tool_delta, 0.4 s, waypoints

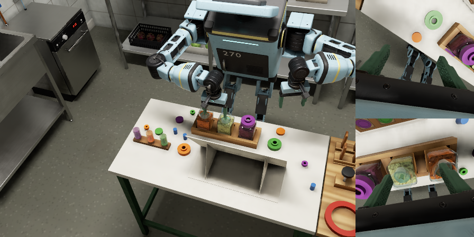R 42 1228 1116, 0 100 0, -94 0 34, 87. L 384 1169 1082, 0 100 0, -100 0 -1, 87. Base. Camera 1410, -8 74 66, 99 11 0

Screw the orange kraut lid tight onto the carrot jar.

R567567535500501427500 L500500500
